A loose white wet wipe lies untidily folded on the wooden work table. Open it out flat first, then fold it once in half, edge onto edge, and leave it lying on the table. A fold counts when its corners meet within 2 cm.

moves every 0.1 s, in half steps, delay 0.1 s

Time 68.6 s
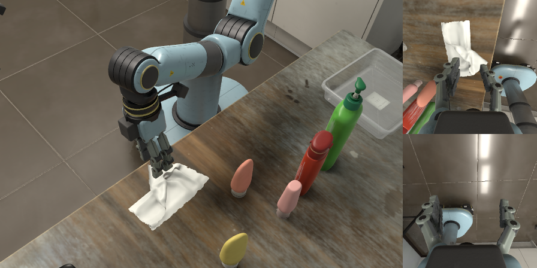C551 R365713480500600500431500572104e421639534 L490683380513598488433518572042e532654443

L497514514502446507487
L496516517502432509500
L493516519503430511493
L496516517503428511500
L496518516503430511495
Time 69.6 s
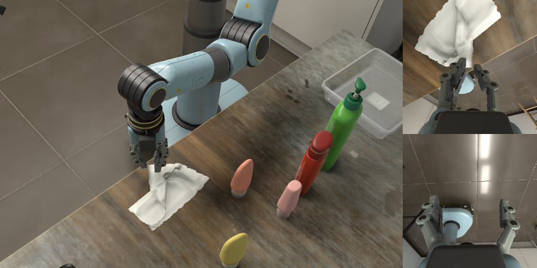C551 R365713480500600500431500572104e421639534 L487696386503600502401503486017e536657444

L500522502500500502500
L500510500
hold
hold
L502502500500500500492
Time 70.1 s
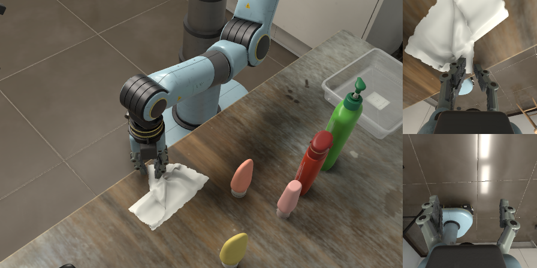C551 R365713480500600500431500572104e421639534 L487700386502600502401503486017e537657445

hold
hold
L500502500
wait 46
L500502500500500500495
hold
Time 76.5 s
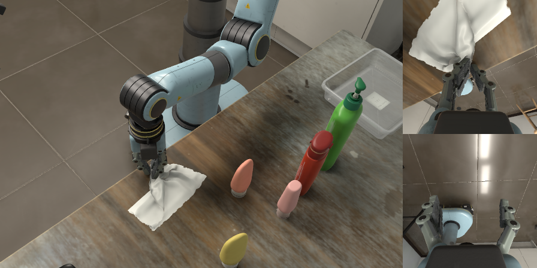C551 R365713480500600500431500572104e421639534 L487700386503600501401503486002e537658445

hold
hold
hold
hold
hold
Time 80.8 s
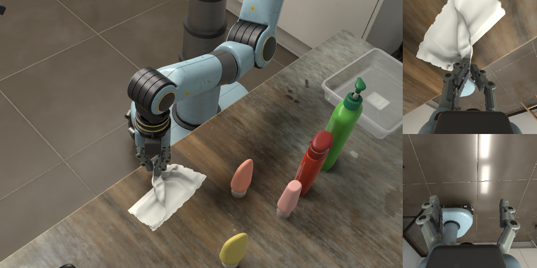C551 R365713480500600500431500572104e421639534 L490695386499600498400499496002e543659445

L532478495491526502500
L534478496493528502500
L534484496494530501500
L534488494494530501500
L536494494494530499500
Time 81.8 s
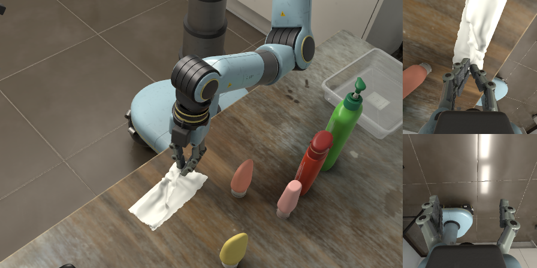C551 R365713480500600500431500572104e421639534 L507690383496599488413502548002e565658443

L526516496502524490500
L524518495502522490500
L515512497
L506504499500504498500
hold
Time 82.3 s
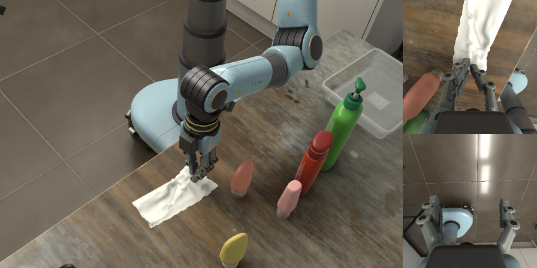C551 R365713480500600500431500572104e421639534 L512694382500600490422506562002e566657443

hold
L501490502497502495500
L504480501492504492500
L504478501490504491500
L506484499490504489500
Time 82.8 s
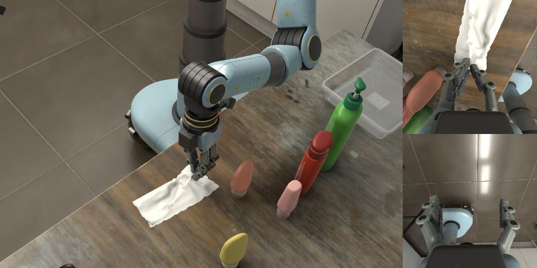C551 R365713480500600500431500572104e421639534 L513691382505599486424513564002e565658443

L512496495491506486500
L514506491492506482500
L517514490492504482500
L515516489492502482500
L513516491493502486500
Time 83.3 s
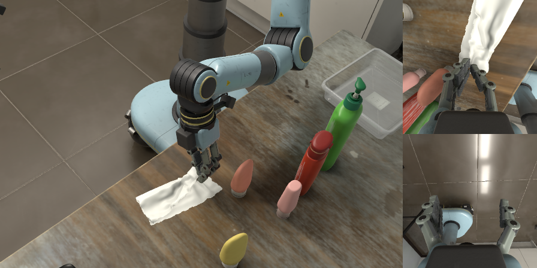C551 R365713480500600500431500572104e421639534 L517693380518596479429528565002e561660446

L510518494496500491500
L507518496498500493500
L507518496498500493500
L503510497497500495500
hold
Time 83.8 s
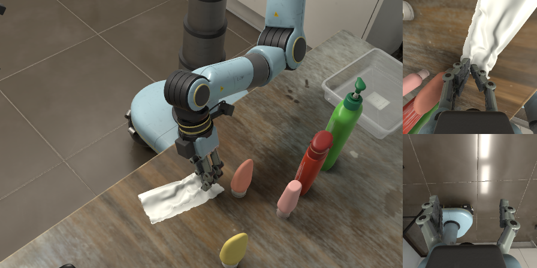C551 R365713480500600500431500572104e421639534 L518697378525594476431534564002e558662448

hold
hold
hold
hold
hold
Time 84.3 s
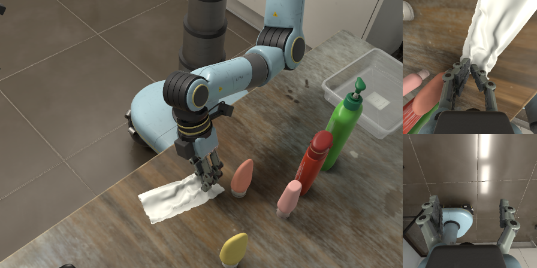C551 R365713480500600500431500572104e421639534 L518697378525594476431534564002e558662448

hold
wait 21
L502504500
L502510500
L501514502
L497512503
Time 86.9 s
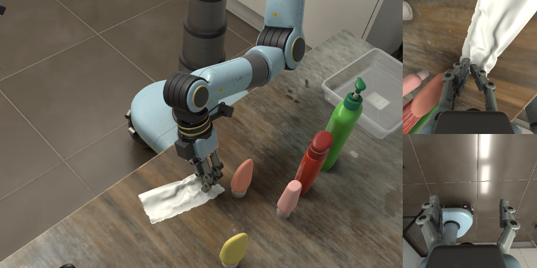C551 R365713480500600500431500572104e421639534 L518699378525594476431534564002e558662448

L489506510500494500500
L480506516500490500500
L474506521500488500500
L472506522502488500500
L474506522502486500500
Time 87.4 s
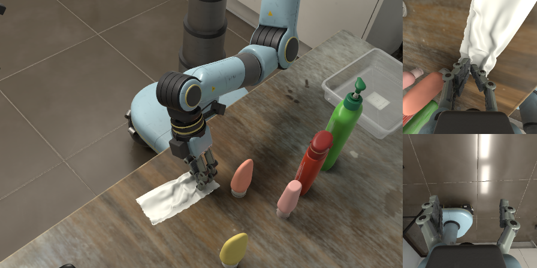C551 R365713480500600500431500572104e421639534 L514699381526594477427535559002e552664450

L476506521500488500500
L482506514500492500500
L492506506
hold
hold
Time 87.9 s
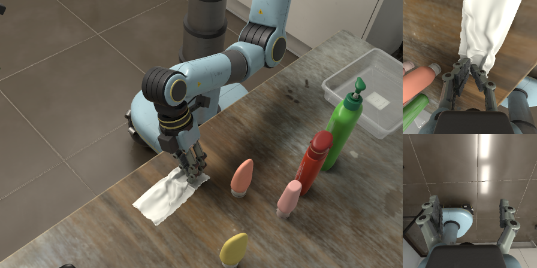C551 R365713480500600500431500572104e421639534 L510699384528594479423535553002e548664452

hold
L502496499501502506500
L503484497501504515500
L504474493500504516500
L502470492500504516500
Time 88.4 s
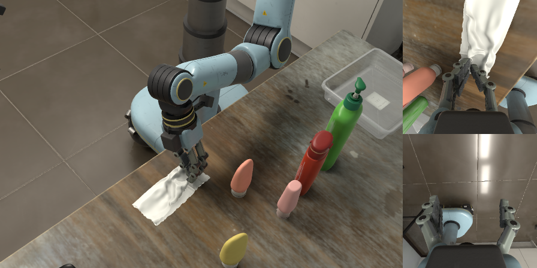C551 R365713480500600500431500572104e421639534 L511696383520596479422529555002e553663450

L502472492502506517500
L504472493502506517500
L507474489504504515500
L507474487507504514500
L508476485509504514500
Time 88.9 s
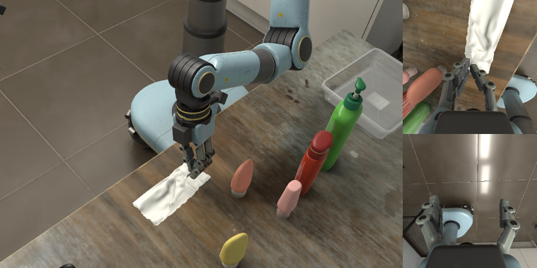C551 R365713480500600500431500572104e421639534 L512690381506598481421517560002e563659444

L508478485507504514500
L511488488508506510500
L513498491507506506500
L514508493507506504500
L514516495506506501500
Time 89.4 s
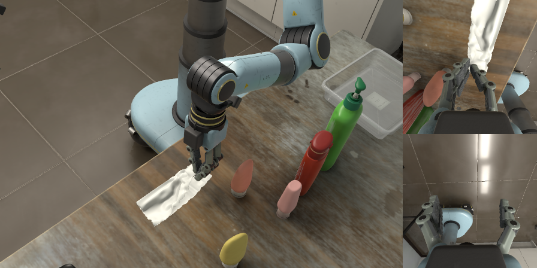C551 R365713480500600500431500572104e421639534 L514688378498599487424506564002e570654439

L511522498506504499500
L507524504507502498500
L505522505505502497500
L505522505505502497500
L504524507505502497500
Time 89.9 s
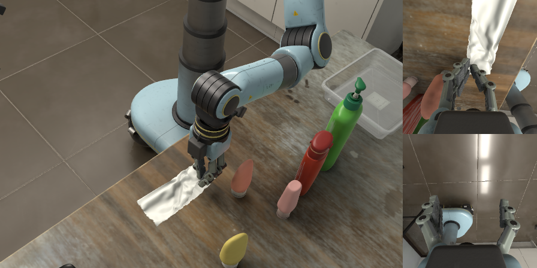C551 R365713480500600500431500572104e421639534 L516694379499600493425504567002e569655440

L502522507505500497500
L501514504
L502504500502500500500
hold
hold
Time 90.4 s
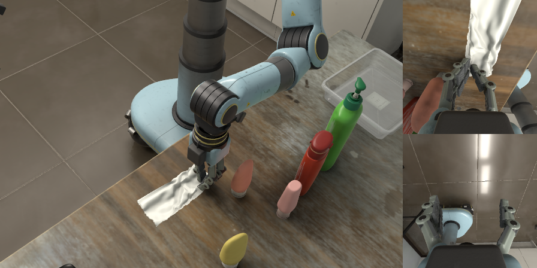C551 R365713480500600500431500572104e421639534 L517697379500600496426503567002e568655440

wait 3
L498500500497500497506
L499500496493500494510
L499500496492500492500
L499496494492500492500
L493482494497500497500
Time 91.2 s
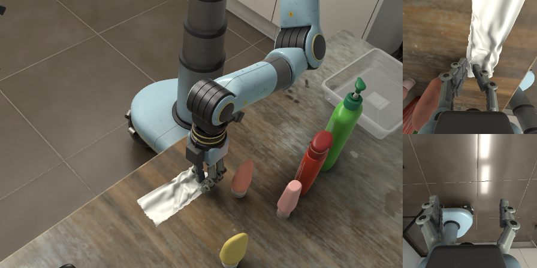C551 R365713480500600500431500572104e421639534 L516697378504600491426509566012e566657442

L489468495500500502500
L492474498501500504500
hold
hold
L500500500
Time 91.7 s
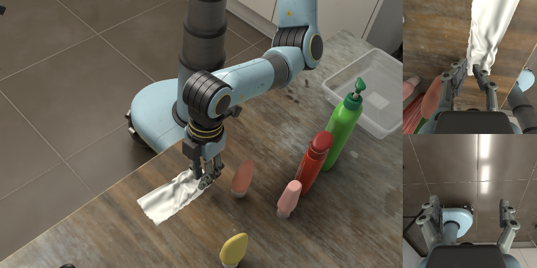C551 R365713480500600500431500572104e421639534 L515693378503600491426509566012e565655440

R500498500 L500498500
R500486500e500488500 L500486500e498490500
R500470500e500468500 L500470500e498472501
R500454500e500452500 L500456500e498458501
R500454502e498446500 L500456502e497456503
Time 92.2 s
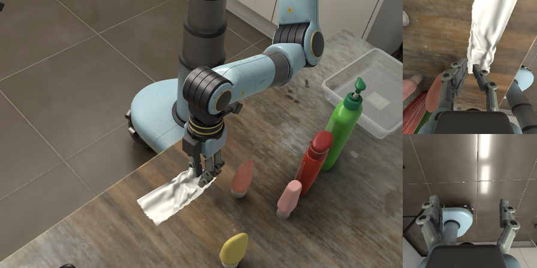C551 R364708480500600500431500572104e421634534 L515687377503600491426509566012e565651440

R501464502e499448498 L500464502e497462503
R501482502e499466498 L500480500e499476504
L502494500
hold
hold
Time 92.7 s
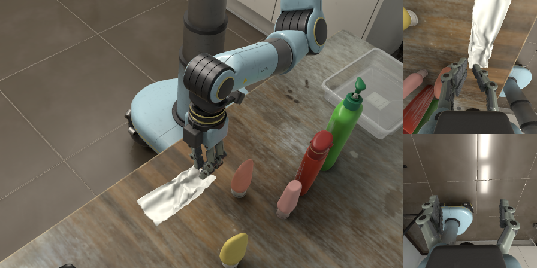C551 R365703480500600500431500572104e421627534 L515683377503600491426509566012e565645440

hold
L490496500501454504513
L478496499504408509525
R500500500 L472496497505386514500
L474496498505386514523
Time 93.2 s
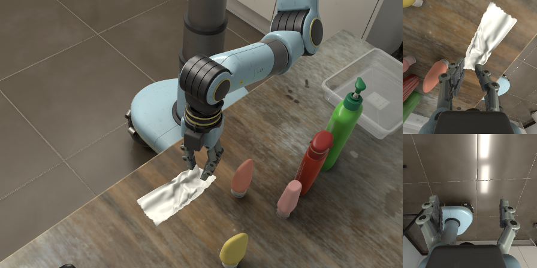C551 R365703480500600500431500572104e421627534 L511682377501600494402502521036e561645439

L480498497504386509500
L484498496502384507507
L488498497503384505500
L490498498501384502508
L493498496502384500500
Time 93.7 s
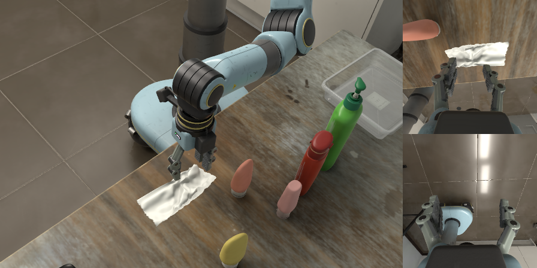C551 R365703480500600500431500572104e421627534 L507682376499600497432497427059e557644438

L493498496502384500507
L492500498502384500500
L494500499502384500507
L493498496502384500500
L493498496502392500500
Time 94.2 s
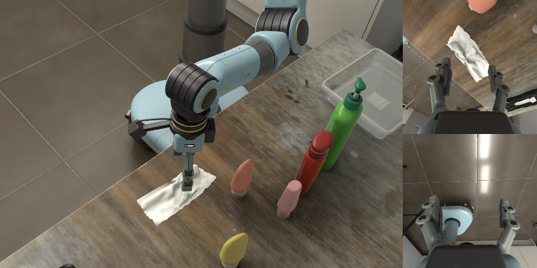C551 R365703480500600500431500572104e421627534 L505682375499600499529499404072e553643437

L496500499502430500500
hold
hold
hold
hold
hold
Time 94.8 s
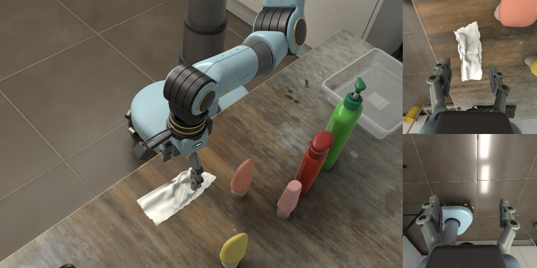C551 R365703480500600500431500572104e421627534 L505682375499600500557500418072e552642437

L505504503500500502488
L511512507500500502476
L515516508502500500500
L515518508502500500475
L515516508501500502500
L514516510501500502485
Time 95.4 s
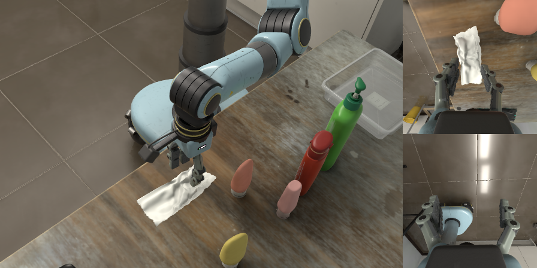C551 R365703480500600500431500572104e421627534 L507686376498600501557502418036e557644438

L515516508503500503500
L513518507504500501482
L515518508502498500500
L513516507501500502488
L513518507501500502500
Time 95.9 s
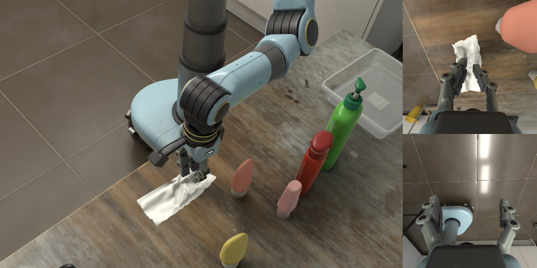C551 R365703480500600500431500572104e421627534 L511690378497600503557504418010e561645439

L511524505
L507532504
L503536503
L500530502
L500520502
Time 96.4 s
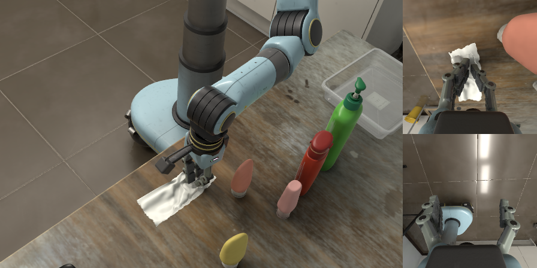C551 R365703480500600500431500572104e421627534 L512698379496600504557505418003e562646441

L500508500
hold
hold
L499500506498500500511
L496500509499500498521
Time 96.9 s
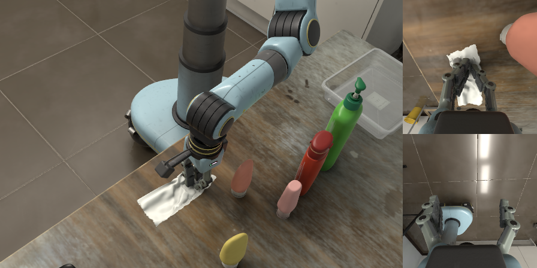C551 R365703480500600500431500572104e421626534 L512700379496600503557505418003e562647442

L493500513499500498500
L491500510499500498525
L493500511
L493500511498500500510
L491502510
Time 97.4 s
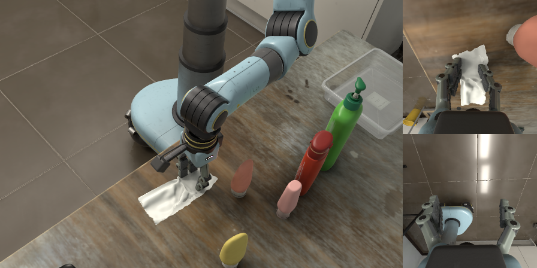C551 R365703480500600500431500572104e421626534 L510699382498600501557502418041e561649444

L491502510498500500514
L493502511
L493502511500500500514
L493502511
L493500511
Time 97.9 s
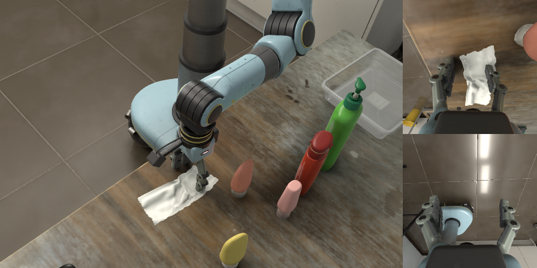C551 R365703480500600500431500572104e421626534 L508700384498600500557501418065e560650446

L496486507
L497468503
L500456500
L500458500
L500474500
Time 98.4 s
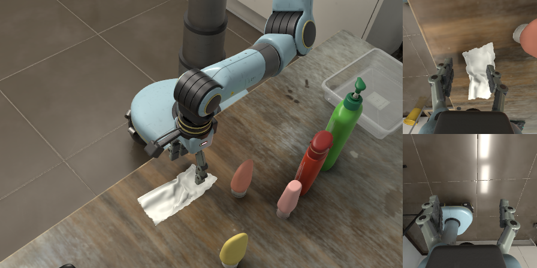C551 R365703480500600500431500572104e421626534 L508693386498600500557502418065e561649445

hold
hold
hold
L495500486500500500490
L488500472502498500479
L486500466
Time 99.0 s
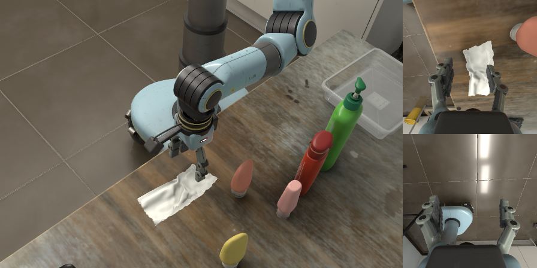C551 R365703480500600500431500572104e421627534 L507691384498600501557502418062e558648443

L486500466500498500476
L487500468
L485500468500500502489
L485500468500498502500
L487500468500498502484
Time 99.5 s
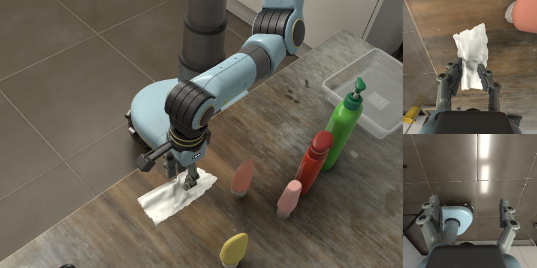C551 R365703480500600500431500572104e421627534 L503692375497600502558503419022e550643438

L488500466
L487502468500498500491
L486506472
L489512477
L495524486500500502500
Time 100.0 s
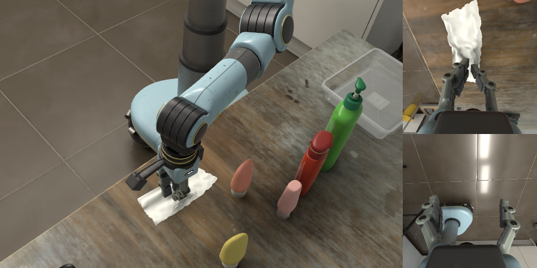C551 R365703480500600500431500572104e421627534 L500693366497600503560504420005e542637433

L499532496
L502530500
L500518500
L500508500
hold
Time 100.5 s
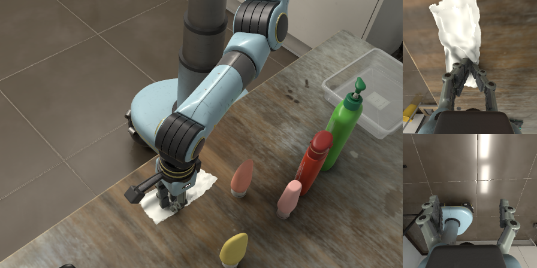C551 R365703480500600500431500572104e421627534 L499699365496600503560505420005e540636433

L501502502
hold
hold
L497502505499500498510
L493500511499500498522
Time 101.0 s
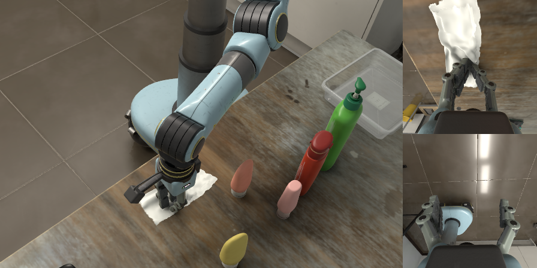C551 R365703480500600500431500572104e421626534 L499699365496600502560504420007e540637433

L493500513499500498500
L493500513499500498520
L493502513
L493502513500500500517
L493502513
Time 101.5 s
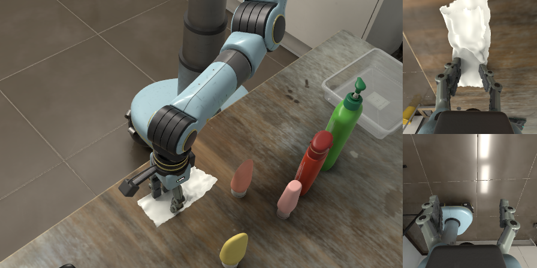C551 R365703480500600500431500572104e421626534 L497699368498600501560502420044e540639436

L493502513500500500517
L493502513
L491502512500500500516
L491504512
L493500511
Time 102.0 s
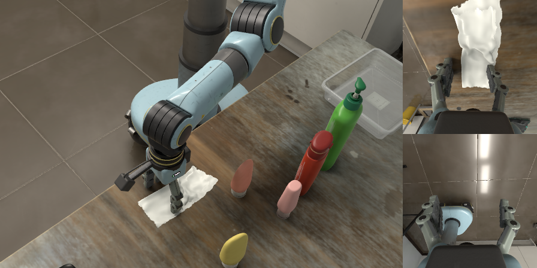C551 R365703480500600500431500572104e421626534 L495700371498600500560501420072e540641438

L496478507
L498454501
L500440498
L500442500
L500464500
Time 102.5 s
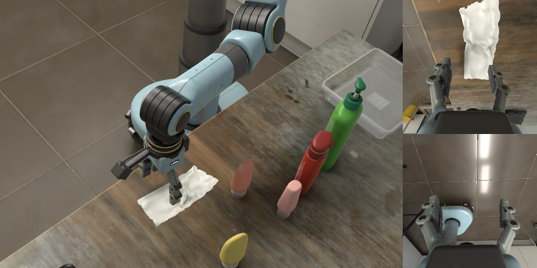C551 R365703480500600500431500572104e421626534 L494689372498600500560501420072e541641437

L500486500
hold
hold
L508504500500536500504
L516508500500574500507
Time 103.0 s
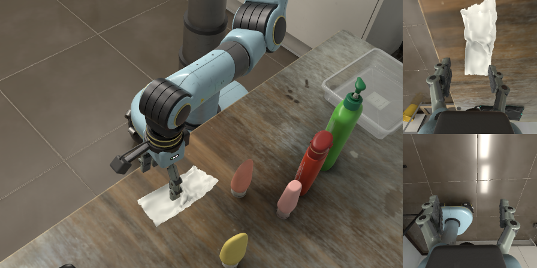C551 R365703480500600500431500572104e421626534 L495688372498600501553502415073e541640437

L523510499500592500500
L523508499500594502504
L522508501500594502500
L520510501500594502503
L519510498500592500500
